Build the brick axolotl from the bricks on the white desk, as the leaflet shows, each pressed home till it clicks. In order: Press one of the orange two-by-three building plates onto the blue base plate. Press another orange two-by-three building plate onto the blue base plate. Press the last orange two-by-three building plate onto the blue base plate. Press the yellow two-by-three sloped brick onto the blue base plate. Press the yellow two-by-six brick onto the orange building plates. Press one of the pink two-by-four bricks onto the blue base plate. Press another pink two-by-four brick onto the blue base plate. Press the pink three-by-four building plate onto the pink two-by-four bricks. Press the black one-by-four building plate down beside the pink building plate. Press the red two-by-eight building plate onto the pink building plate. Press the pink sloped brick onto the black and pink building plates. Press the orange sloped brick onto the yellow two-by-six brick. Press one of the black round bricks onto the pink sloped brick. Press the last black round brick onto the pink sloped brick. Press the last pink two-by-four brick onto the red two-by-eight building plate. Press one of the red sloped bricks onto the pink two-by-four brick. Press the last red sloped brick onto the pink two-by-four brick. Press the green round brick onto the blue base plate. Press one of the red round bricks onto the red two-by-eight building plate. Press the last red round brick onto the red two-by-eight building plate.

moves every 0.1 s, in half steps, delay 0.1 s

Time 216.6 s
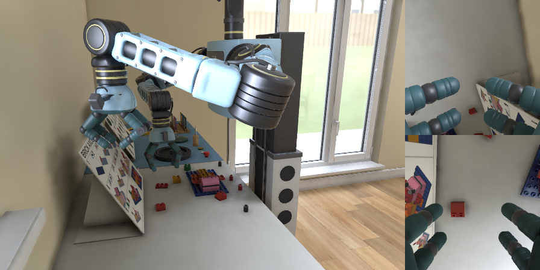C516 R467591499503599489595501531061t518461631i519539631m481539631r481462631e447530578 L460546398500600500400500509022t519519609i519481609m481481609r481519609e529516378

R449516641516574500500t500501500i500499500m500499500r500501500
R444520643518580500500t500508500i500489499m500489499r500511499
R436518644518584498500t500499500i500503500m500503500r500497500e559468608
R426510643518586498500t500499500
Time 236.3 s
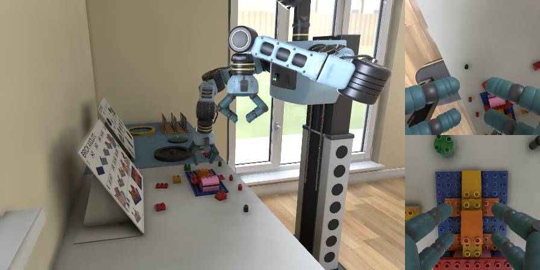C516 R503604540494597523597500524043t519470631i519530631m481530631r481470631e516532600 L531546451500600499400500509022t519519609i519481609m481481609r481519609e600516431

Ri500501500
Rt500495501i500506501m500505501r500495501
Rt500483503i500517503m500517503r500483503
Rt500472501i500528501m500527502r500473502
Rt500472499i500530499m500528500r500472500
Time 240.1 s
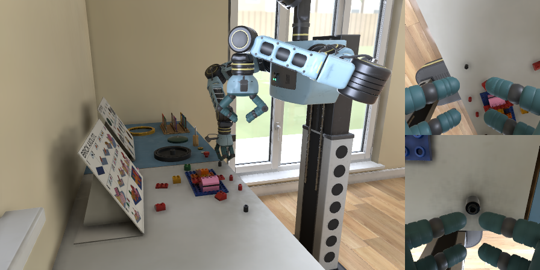C516 R526621576502600500472500596008t519488609i519513609m481513609r481487609e520529642 L531546452500600499400500509022t519519609i519481609m481481609r481519609e600516431

R500512502t500505500i500495500m500495500r500505500
hold
R502504500t500504501i500496501m500496501r500504501
R502504500t500499500i500501500m500495500r500505500
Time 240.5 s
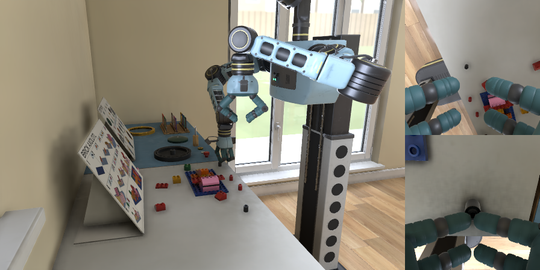C516 R526623576502600500472500596001t519492609i519509609m481508609r481492609e520530642 L531546452500600499400500509022t519519609i519481609m481481609r481519609e600516431

Rt500501499i500499499m500499499r500501499
Rt500502498i500496497m500498497r500502497
R502498502m500498497r500502497
R502492502
R502484502
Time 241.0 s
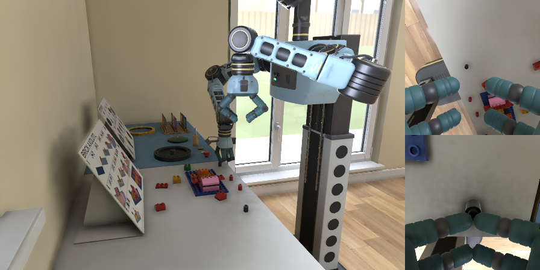C516 R526623576502600500472500596000t519492608i519509608m481506608r481493608e520530642 L531546452500600499400500509022t519519609i519481609m481481609r481519609e600516431

R500478502
R500472500t500502500i500497499r500501499
R500470500t500501500i500498500m500499500r500501500
R500470500i500498499
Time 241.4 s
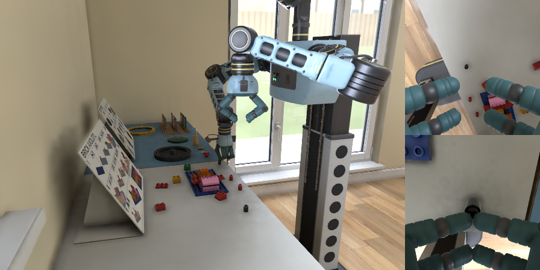C516 R526619576502600500472500596000t519492609i519508608m481506608r481493608e520528643 L531546452500600499400500509022t519519609i519481609m481481609r481519609e600516431

R500472502
Rt500502499
R502490502
hold
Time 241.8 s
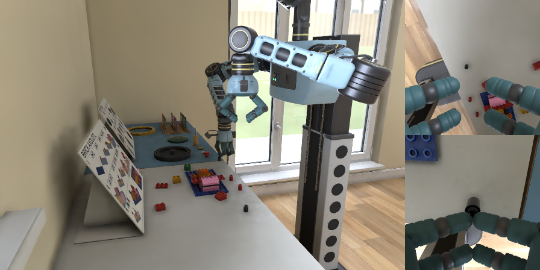C516 R526615576502600500472500596000t519492609i519508609m481507608r481493608e520527644 L531546451500600499400500509022t519519609i519481609m481481609r481519609e600516431

hold
hold
R502490500
R504482498500504500500
R509470493500512500500
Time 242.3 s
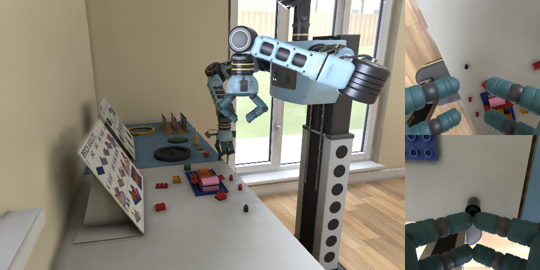C516 R526614576502600500472500596000t519493609i519509609m481507608r481493608e520526644 L531546452500600499400500509022t519519609i519481609m481481609r481519609e600516431

R517466488500524500500
R522462483500534500500
R528462481500540500500
R528464481500540500500
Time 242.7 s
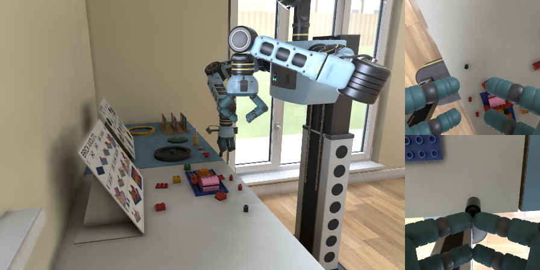C516 R529609574502600500486500599000t519493609i519509609m481507608r481493608e520526644 L531546452500600499400500509022t519519609i519481609m481481609r481519609e600516431

R526468481500538500500e490496483
R522472483500530500500i500496498m500498499r500502499e490496483
R519476488500520500500
R513484492500512500500i500495497m500497498r500503498
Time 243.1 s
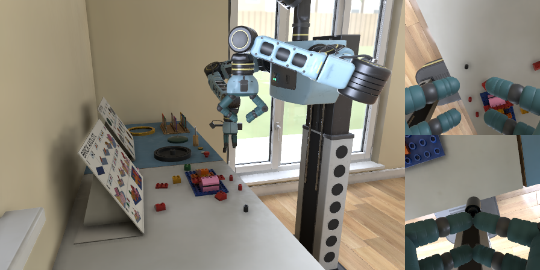C516 R533604571502600500506500600000t519492609i519508609m481507608r481493608e519525641 L531546451500600499400500509022t519519609i519481609m481481609r481519609e600517431

Ri500497498m500499499r500501499
hold
hold
hold
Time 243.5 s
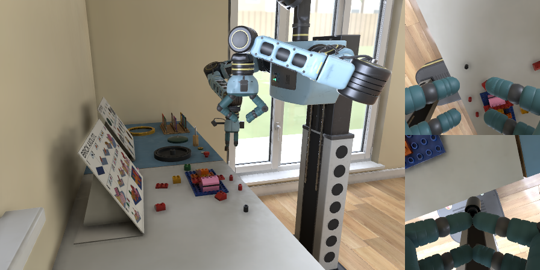C516 R534602570502600500510500599000t519492609i519508609m481507608r481493608e518525641 L531546452500600499400500509022t519519609i519481609m481481609r481519609e600517431

B498502505
B491509519
B483517537
B478522549
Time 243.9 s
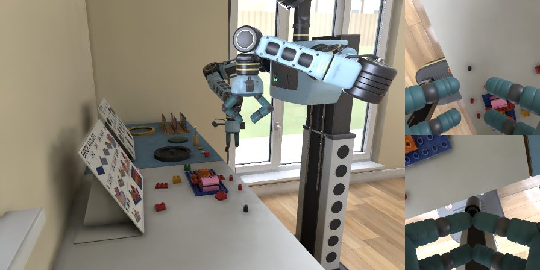C516 R537603564502600499504501600000t519492609i519508609m481507608r481493608e519525633 L540546446500600499400500503022t519519609i519481609m481481609r481519609e611516428

B477523550
B481519541
B489511524
B500504510
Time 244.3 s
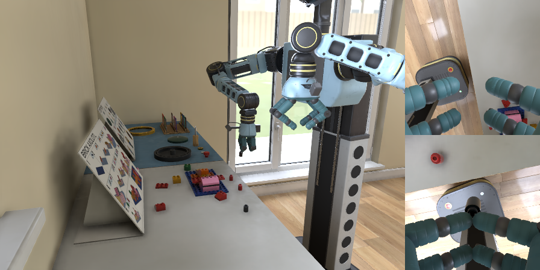C516 R549602548501600500493500600000t519492609i519508609m481507608r481493608e520525617 L567546431499600500400499491022t519519609i519481609m481481609r481519609e636517424

B514501509
B527501517
B538502526
B546504532
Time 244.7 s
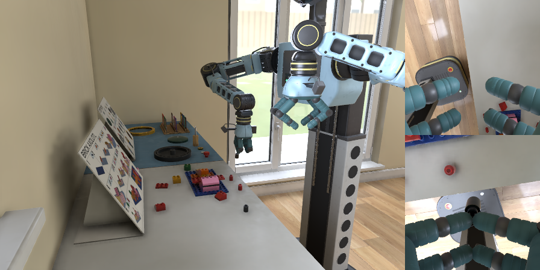C516 R539602542502600500488501599000t519492609i519508609m481507608r481493608e509525607 L562546425500600499401500487022t519519609i519481609m481481609r481519609e633517420

B549505535
B548504534
B543503530
B534503523
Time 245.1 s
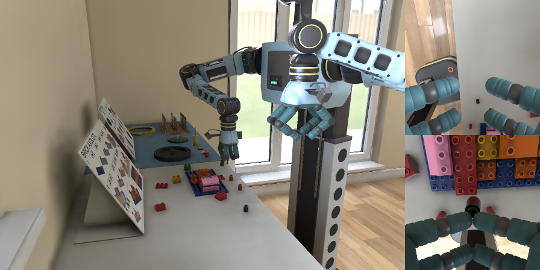C516 R523602522502600500478500598000t519492609i519508609m481507608r481493608e486525585 L557547408500600500403500477022t519519609i519481609m481481609r481519609e629517411

B522502515
hold
hold
hold
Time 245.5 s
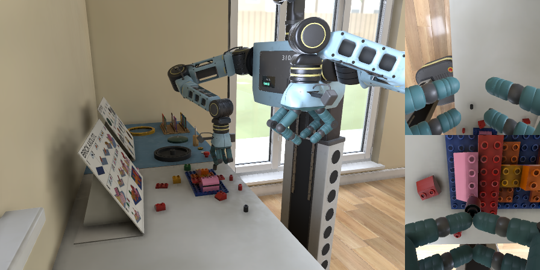C516 R520602517502600500476500597000t519492609i519508609m481507608r481493608e481525578 L557546404500600499403500474022t519519609i519481609m481481609r481519609e629516409

hold
hold
hold
hold
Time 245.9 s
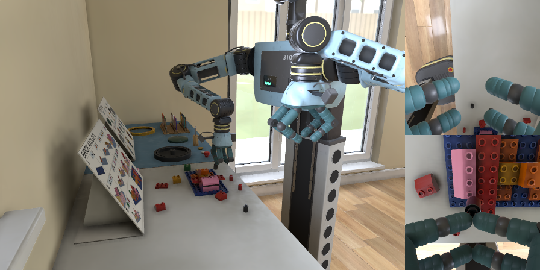C516 R519602517502600500476500597000t519492609i519508609m481507608r481493608e481525578 L556546404500600500403500474022t519519609i519481609m481481609r481519609e628517409

hold
hold
hold
hold
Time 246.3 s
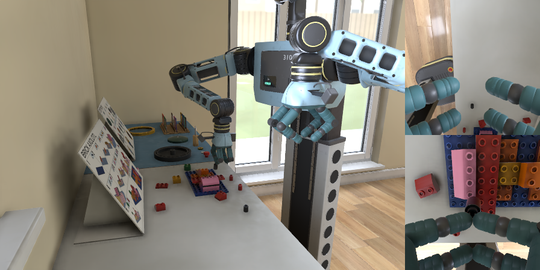C516 R520602517502600500476500597000t519492609i519508609m481507608r481493608e481525578 L557546404500600499403500474022t519519609i519481609m481481609r481519609e628517409

R500492500
R502484498
R502486496
R503496494
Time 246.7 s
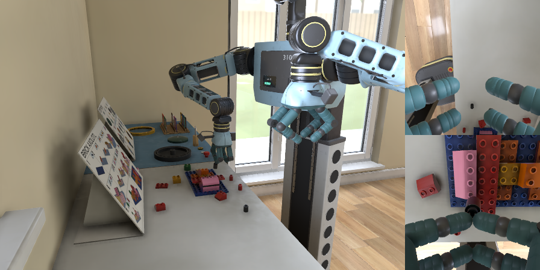C516 R520600516502600500476500597000t519492609i519508609m481507608r481493608e481525578 L557546404500600499403500474022t519519609i519481609m481481609r481519609e628517409

R502514496
R502530498
R500534502
R500532504
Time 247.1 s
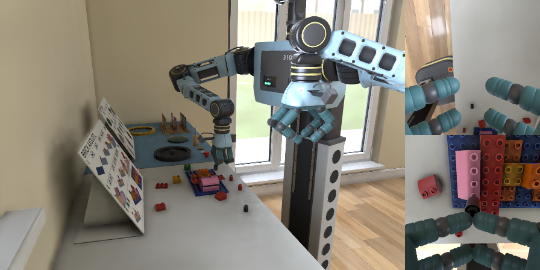C516 R520604515502600500476500597000t519492609i519508609m481507608r481493608e481527577 L557546404500600499403500474022t519519609i519481609m481481609r481519609e628517409

R500524504
R500516502
hold
hold
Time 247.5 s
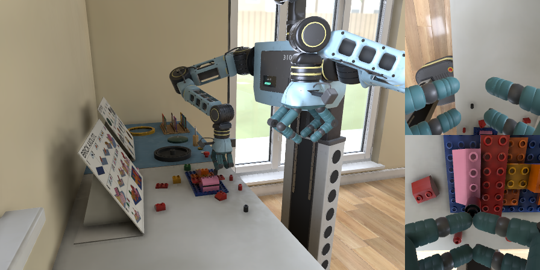C516 R520607516502600500476500597000t519492609i519508609m481507608r481493608e482528576 L557546404500600499403500474022t519519609i519481609m481481609r481519609e628517409

hold
R502500502
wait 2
R496500502495500491500m500498499r500502499
R492500503490500483500i500496497
R493502505490500483500t500503498
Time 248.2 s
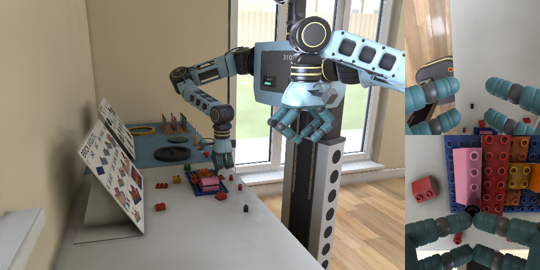C516 R520608515504600499475502597000t519492609i519508609m481506608r481493608e482528579 L557546404500600499403500474022t519519609i519481609m481481609r481519609e628517409

R498504504
R502506504m500497498
hold
hold
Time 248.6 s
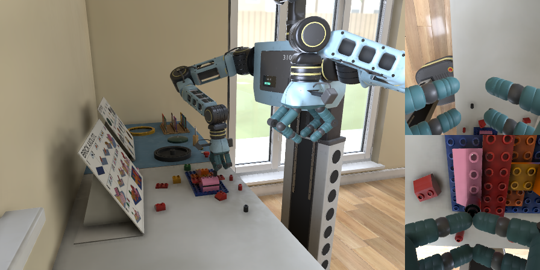C516 R519608516510599496476507597000t519492609i519508609m481506608r481493608e482528582 L557546404500600499403500474022t519519609i519481609m481481609r481519609e628517409

R498502504i500495497r500503498
R498502502m500496498r500504498
R498502500t500504497i500494496m500496497r500505497
R502502500i500493495m500495496r500505496
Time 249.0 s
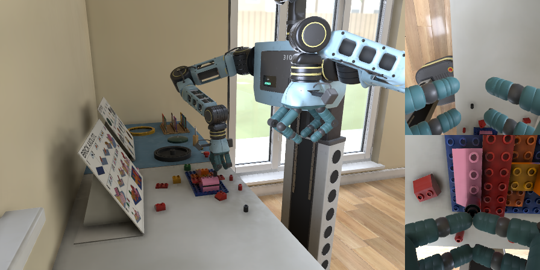C516 R519608516510599495476507597000t519492609i519508609m481506608r481494608e482528582 L557546404500600499403500474022t519519609i519481609m481481609r481519609e628517409

Rt500505496i500492495m500494496r500506496
R502500504
Rm500494496r500506496
hold
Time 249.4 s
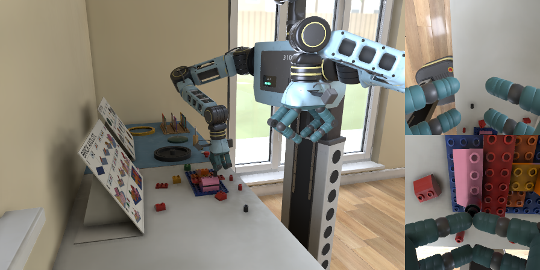C516 R519608516510599496476507597000t519492609i519508609m481505608r481494608e482528582 L557546404500600499403500474022t519519609i519481609m481481609r481519609e628517409

Rt500504497i500494496m500497497r500504497
Rt500503499i500496498m500498499r500502499
hold
hold
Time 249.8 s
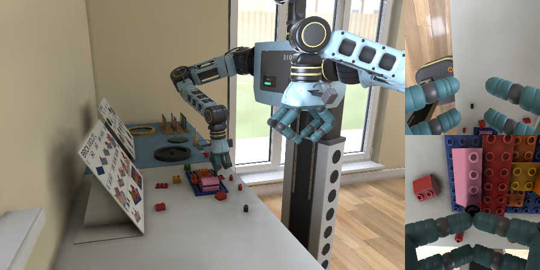C516 R519608516510599496476507597000t519493609i519508609m481506608r481494608e482528582 L557546404500600499403500474022t519519609i519481609m481481609r481519609e628517409

R500506502t500504497i500494496m500496497r500504497
R500512504t500505496i500492494m500494495r500506495
R502518504i500491493m500493494r500507494
R502520504t500506496i500490493m500492494r500508494
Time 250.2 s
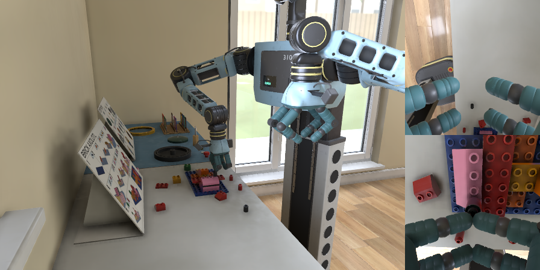C516 R519609516510599495476507597000t519493608i519507607m481506608r481494608e482528582 L557546404500600499403500474022t519519609i519481609m481481609r481519609e628517409

R502518504
Rt500504498i500494498m500495497r500504497
R500516502t500502500i500497500m500498499r500502499
hold
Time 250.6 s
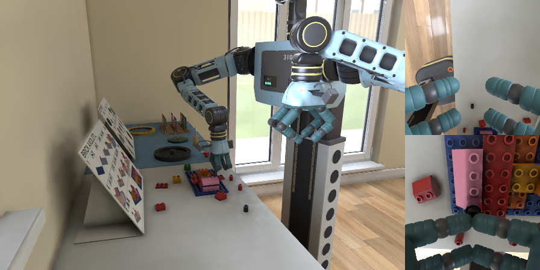C516 R519610516509599495476507597000t519493607i519507606m481506608r481494608e482528582 L557546404500600499403500474022t519519609i519481609m481481609r481519609e628517409

R502516502
hold
hold
R502514504
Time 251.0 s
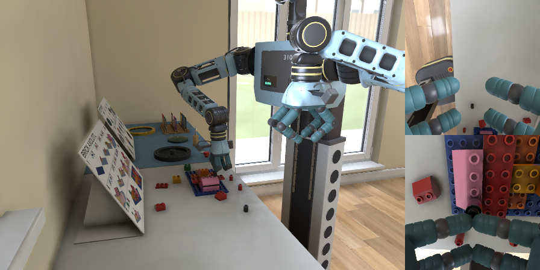C516 R519610516509599495476507597000t519493606i519508606m481506608r481494608e482529581 L557546404500600499403500474022t519519609i519481609m481481609r481519609e628517409

R500508504
R500502504
R500498504
R502496504
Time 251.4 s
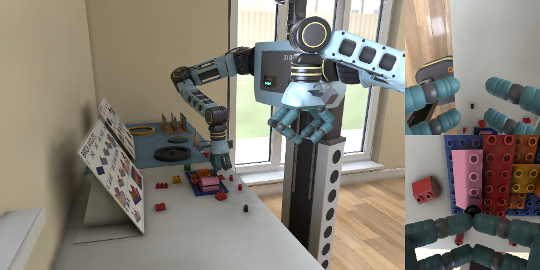C516 R519609516509599495476507597000t519493607i519508607m481506608r481494608e482528582 L557546404500600499403500474022t519519609i519481609m481481609r481519609e628517409

hold
Rt500503499
hold
R500500502
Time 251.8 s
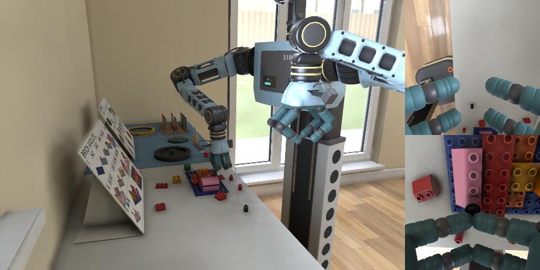C516 R519609516510599496476507597000t519493608i519507608m481506608r481494608e482528582 L557546404500600499403500474022t519519609i519481609m481481609r481519609e628517409

Ri500496498m500497498r500503498
Rt500503498i500495497m500496497r500504497
R500502502
R502506502
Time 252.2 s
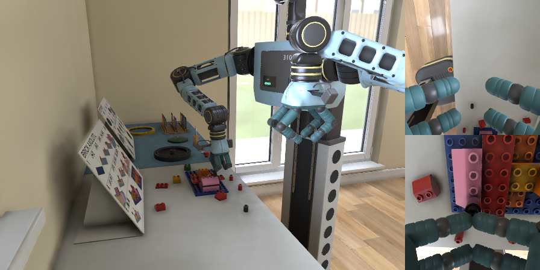C516 R519609516510599496476507597000t519493608i519507608m481506608r481494608e482528582 L557546404500600499403500474022t519519609i519481609m481481609r481519609e628517409

R502512502
R502518502t500504498m500495497
R502520502t500504498i500494497m500494496r500506496
R500518504t500505498i500493496m500493495r500507495
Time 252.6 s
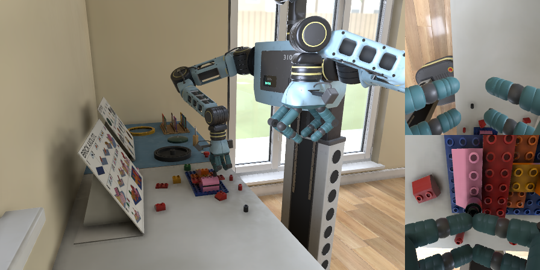C516 R519609516509599495476507597000t519493607i519507606m481505608r481494608e482529582 L557546404500600499403500474022t519519609i519481609m481481609r481519609e628516409

R500518504t500505498i500492496m500493494
R500518502t500506498i500491496m500492494r500508494
R502518504m500492493r500509493
Rt500506498i500490496
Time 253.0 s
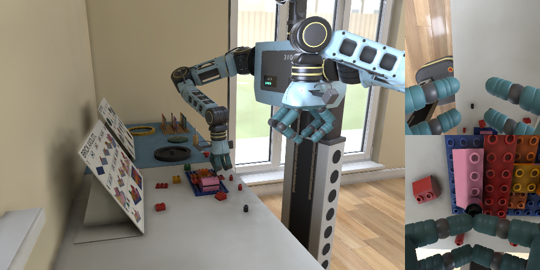C516 R519610515509599495476507597000t519494606i519507606m481505608r481494608e482529582 L557546404500600499403500474022t519519609i519481609m481481609r481519609e628517409

R503516506
hold
R500512504
R500504504
R500498504
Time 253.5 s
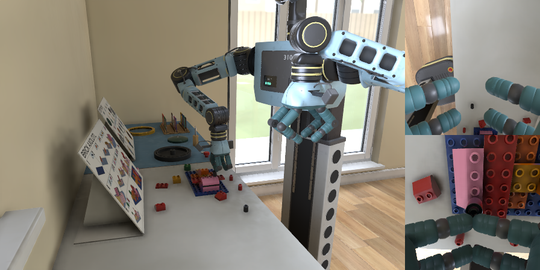C516 R519610516509599495476507597000t519494606i519507606m481505607r481495608e482529582 L557546404500600499403500474022t519519609i519481609m481481609r481519609e628517409

R500496504
hold
R500498504
Ri500491493
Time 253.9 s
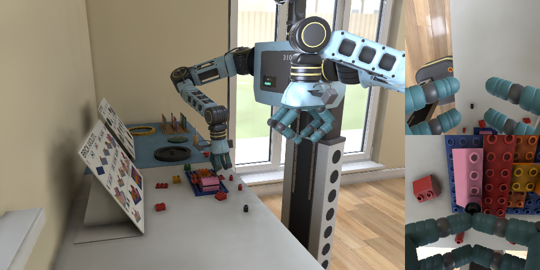C516 R519609516510599496476507597000t519494608i519505607m481505607r481495608e482528582 L557546404500600499403500474022t519519609i519481609m481481609r481519609e628517409

Rt500504498i500495497m500494496r500506496
Ri500494496
R502500502t500505497i500493495m500492495r500508495
Rt500505496m500492494r500508494
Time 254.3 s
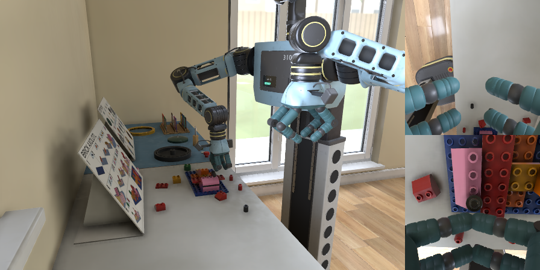C516 R519609516510599496476507597000t519495608i519505608m481505608r481495608e482528582 L557546404500600499403500474022t519519609i519481609m481481609r481519609e628517409

R502498502t500503497i500495496m500495496r500505496
R500494502t500497500i500502500m500502499r500498499
R500486502t500492501i500508501m500508501r500492501
R500480504500500498500t500492501m500508501r500492501
R494480503503500490500i500506501e496482502
R488484501508500481500
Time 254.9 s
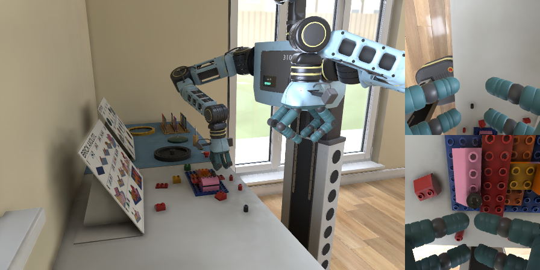C516 R519607516511599496476507597008t519487609i519512608m481512609r481488609e482527583 L557546404500600499403500474022t519519609i519481609m481481609r481519609e628517409

R484488498509500475500
R480490498511500471500
R480492498511500471500
R480492498511498471500
